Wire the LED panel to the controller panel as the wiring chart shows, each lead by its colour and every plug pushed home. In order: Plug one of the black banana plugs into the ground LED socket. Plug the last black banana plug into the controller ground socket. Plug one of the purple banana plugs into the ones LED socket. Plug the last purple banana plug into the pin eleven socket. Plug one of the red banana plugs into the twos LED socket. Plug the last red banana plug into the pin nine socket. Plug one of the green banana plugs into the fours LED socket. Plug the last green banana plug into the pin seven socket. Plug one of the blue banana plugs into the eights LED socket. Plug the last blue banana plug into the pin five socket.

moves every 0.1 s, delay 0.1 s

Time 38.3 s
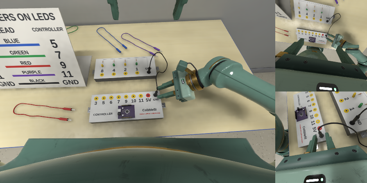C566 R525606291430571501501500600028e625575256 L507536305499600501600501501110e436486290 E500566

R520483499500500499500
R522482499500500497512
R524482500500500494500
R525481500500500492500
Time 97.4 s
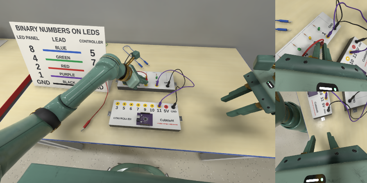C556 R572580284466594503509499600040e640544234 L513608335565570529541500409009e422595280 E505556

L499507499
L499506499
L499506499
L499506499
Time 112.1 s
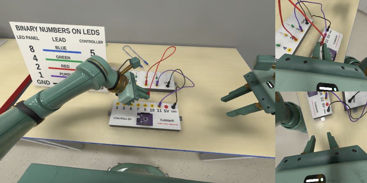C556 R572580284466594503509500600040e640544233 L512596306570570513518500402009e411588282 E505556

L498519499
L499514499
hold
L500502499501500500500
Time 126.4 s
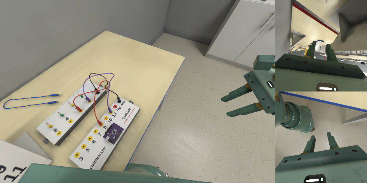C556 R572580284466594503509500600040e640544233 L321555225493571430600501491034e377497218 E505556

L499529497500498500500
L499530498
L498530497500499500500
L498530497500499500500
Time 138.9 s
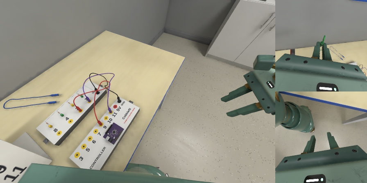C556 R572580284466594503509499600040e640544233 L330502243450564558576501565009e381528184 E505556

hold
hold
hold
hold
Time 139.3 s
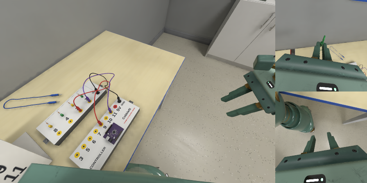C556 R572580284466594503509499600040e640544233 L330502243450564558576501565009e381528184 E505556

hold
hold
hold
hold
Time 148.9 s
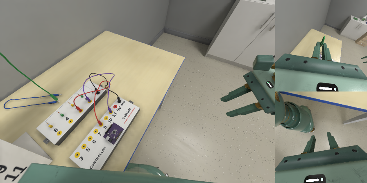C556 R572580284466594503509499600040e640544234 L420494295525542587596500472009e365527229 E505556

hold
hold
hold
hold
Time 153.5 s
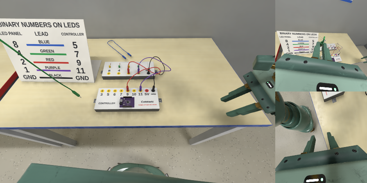C556 R572580284466594503509500600040e640544233 L420494295525542587596500472009e365527229 E505556

hold
hold
hold
hold
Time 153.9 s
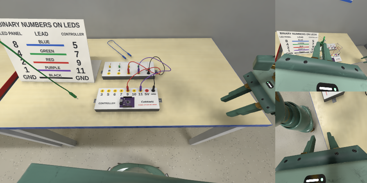C556 R572580284466594503509499600040e640544233 L420494295525542587596500472009e365527229 E505556

hold
hold
hold
hold
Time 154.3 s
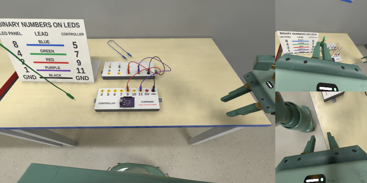C556 R572580284466594503509499600040e640544234 L420494295525542587596500472009e365527229 E505556

hold
hold
hold
hold
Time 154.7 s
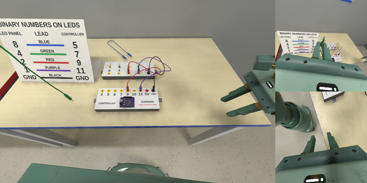C556 R572580284466594503509499600040e640544234 L420494295525542587596500472009e365527229 E505556

hold
hold
hold
hold
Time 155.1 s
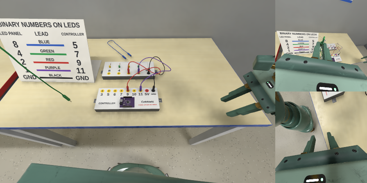C556 R572580284466594503509499600040e640544234 L420494295525542587596500472009e365527229 E505556

hold
hold
hold
hold
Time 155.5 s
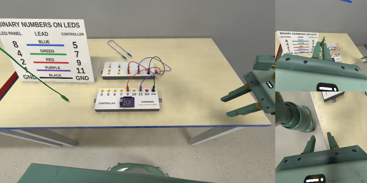C556 R572580284466594503509499600040e640544234 L420494295525542587596500472009e365527229 E505556

hold
hold
hold
hold
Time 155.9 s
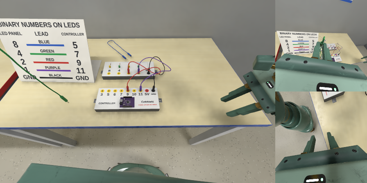C556 R572580284466594503509499600040e640544234 L420494295525542587596500472009e365527229 E505556

hold
hold
hold
hold
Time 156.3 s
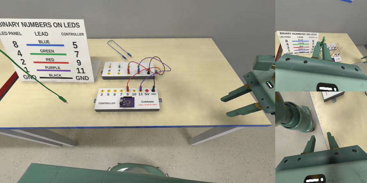C556 R572580284466594503509499600040e640544234 L420494295525542587596500472009e365527229 E505556

hold
hold
hold
hold
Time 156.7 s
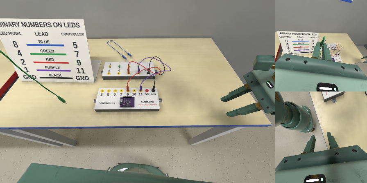C556 R572580284466594503509499600040e640544234 L420494295525542587596500472009e365527229 E505556

hold
hold
hold
hold
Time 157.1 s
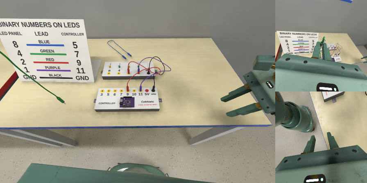C556 R572580284466594503509499600040e640544234 L420494295525542587596500472009e365527229 E505556

hold
hold
hold
hold
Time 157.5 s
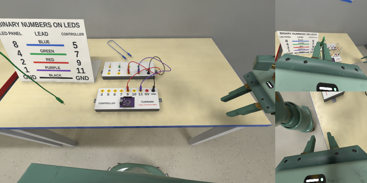C556 R572580284466594503509499600040e640544234 L420494295525542587596500472009e365527229 E505556

hold
hold
hold
hold
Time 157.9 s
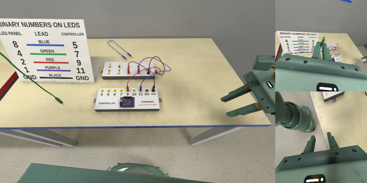C556 R572580284466594503509499600040e640544234 L420494295525542587596500472009e365527229 E505556

hold
hold
hold
hold
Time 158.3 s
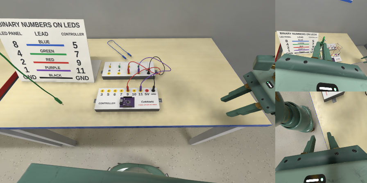C556 R572580284466594503509499600040e640544234 L420494295525542587596500472009e365527229 E505556

L498505499499500501500e500503498
L496511498497500501500
L492518497494501502500e500506483
L489524497492501502500
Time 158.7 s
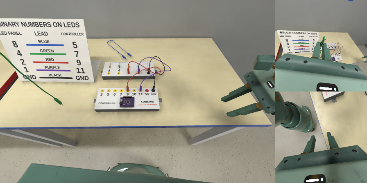C556 R572580284466594503509500600040e640544233 L419496295525544586596501472009e365528228 E505556

L487530496491501503500
L487533497490501503500
L490532498490502503500
L495529499492503503500
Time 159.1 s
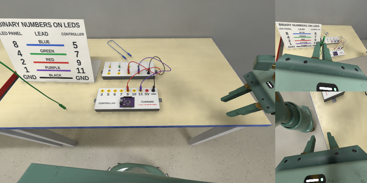C556 R572580284466594503509499600040e640544234 L414508294525555580595500470009e366531217 E505556

L499527503495504502500e501508494
L501525509497504501500
L502524516498505501500
L503523521498505501500
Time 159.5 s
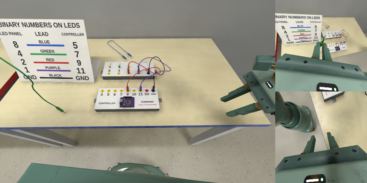C556 R572580285466594503509499600040e640544234 L413520296527562574594500465009e366534213 E505556

L504522526499505501500
L505522530499505501500
L505522532499506501500
L505521533499506501500
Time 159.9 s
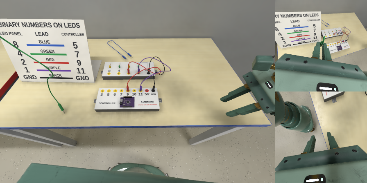C556 R572580285466594503509499600040e640544234 L415530306532564570591501458009e365535218 E505556

L505520534499505501500
L506519534499505501500
L506518532499505500500
L505518530499505500500
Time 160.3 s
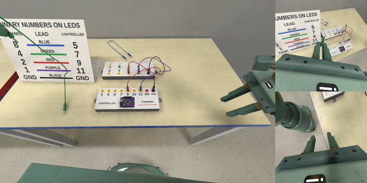C556 R572580285466594504509499600040e640544234 L417539321537566565587501450009e364534229 E505556

L505519526499505501500
L506520521500504501500
L507520517500503501500
L509520514
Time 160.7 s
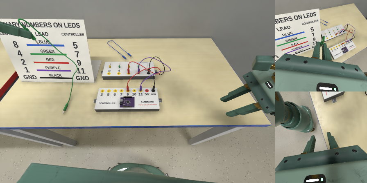C556 R572580285466594503509499600040e640544233 L419547332541568561583500444009e365534239 E505556

L513521512
L517521510500499500500
L521521509499499500500
L523521509
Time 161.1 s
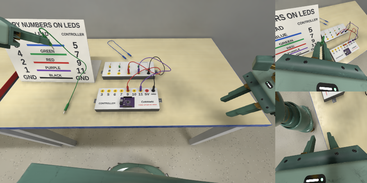C556 R572580285466594503509499600040e640544234 L425557337541568560582501443009e365535245 E505556

L526522508
L527522507
L528522506500499501500
L529522505499499501500
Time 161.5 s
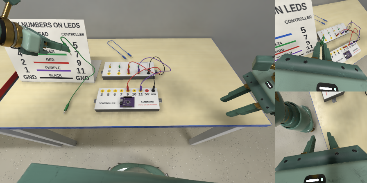C556 R572580285466594503509499600040e640544234 L435566341541569560582500443009e367538253 E505556

L530520505e510505526
L530519506
L528518508500500500500
L527520508
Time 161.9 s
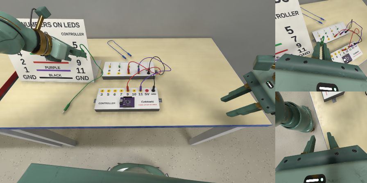C556 R572580284466594503509499600040e640544233 L448574344540570560583500444009e371540264 E505556

L527520509
L529519509500499500500
L531518511
L532517513
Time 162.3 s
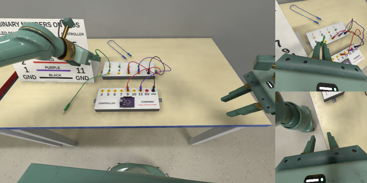C556 R572580284466594504509499600040e640544233 L459583348540570559583500444009e378545275 E505556

L530517513
L527518510500499500500
L520521507
L513523504
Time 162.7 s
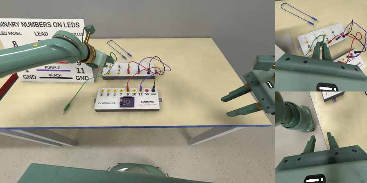C556 R572580284466594503509499600040e640544233 L472591353539570559584500445009e388551286 E505556

L506524502
L501523500
L500518500
L499513500
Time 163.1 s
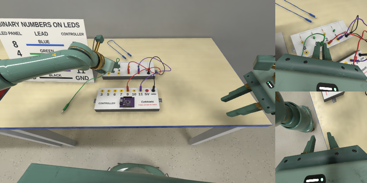C556 R572580284466594503509499600040e640544233 L476601354539570559584500445009e391556287 E505556

L499507500
hold
L500499500
hold
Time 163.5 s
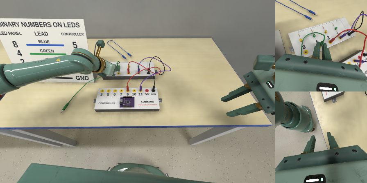C556 R572580284466594503509499600040e640544233 L475605355539570560584500445009e392558287 E505556

hold
hold
L500499499
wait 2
L499501500
L498502501
L498503501
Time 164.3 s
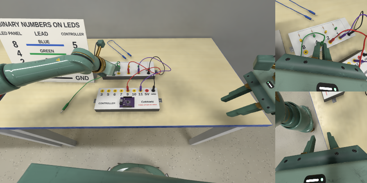C556 R572580284466594503509500600040e640544233 L475605355539570560584500445009e392558287 E505556

L499504500
L500504499
L500503499
L499503500
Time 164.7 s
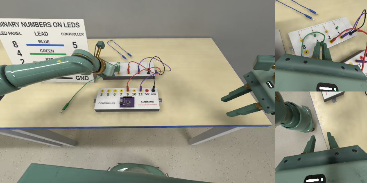C556 R572580284466594503509500600040e640544233 L475606355539570560584500445009e392559287 E505556

L499502500
L500501500
hold
hold
L500501500
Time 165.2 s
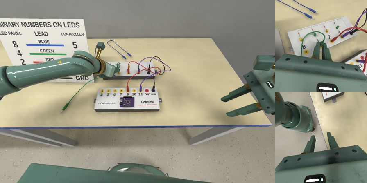C556 R572580284466594503509499600040e640544233 L475607355539570560584500445009e392560287 E505556

L500502500
L500503500
L500505500
L500506500
L500506500e501500501
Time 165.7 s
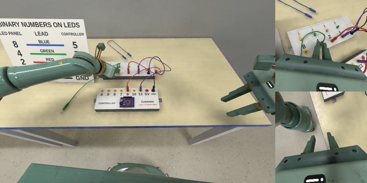C556 R572580284466594504509499600040e640544234 L475608355539570560584500445009e392560287 E505556

L500506500
L500507500
L500507500
L500507500
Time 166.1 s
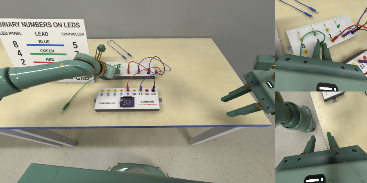C556 R572580284466594504509499600040e640544234 L475610355539570560584500445009e392560287 E505556

L500506500
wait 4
L500504500
L500503500
L499502500
L499500500
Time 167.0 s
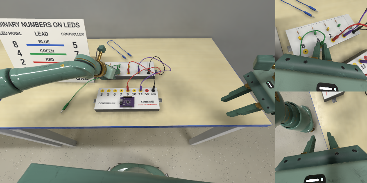C556 R572580284466594503509499600040e640544234 L475611355539570560584500445009e392561286 E505556

L499499500
hold
L500498500
hold
hold
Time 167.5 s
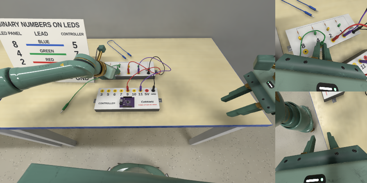C556 R572580284466594503509499600040e640544233 L475610355539571559584500445009e392560286 E505556

L499499500501500500519
hold
L498497496
L497492493
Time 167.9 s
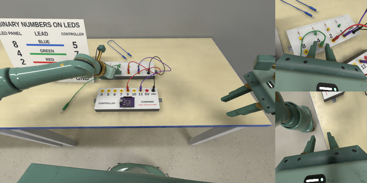C556 R572580284466594503509499600040e640544233 L475610355539570560584500445028e392560286 E505556

L494486489
L492483486499499501500
L488483484495499503500
L486484483491498505506
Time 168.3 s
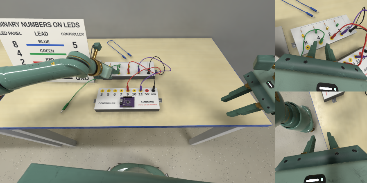C556 R572580284466594503509499600040e640544233 L472604350538571559584501446028e389558284 E505556

L484484483488498507500
L482484483487498508500
L481484484486498508500
L480485485486497508500
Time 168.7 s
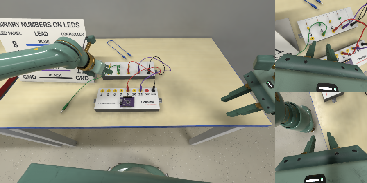C556 R572580284466594503509500600040e640544233 L465598343529583548586500448034e386550284 E505556

L480485486485497508500
L479486486485498508500
L479487486486498508500
L478488486486498508500
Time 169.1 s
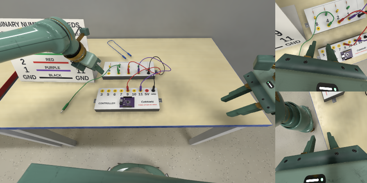C556 R572580284466594503509500600040e640544233 L456592337518593531587499451034e385542284 E505556

L478489486486497508500
L478491486486497508500
L479494486486498508500
L479496486485498508500
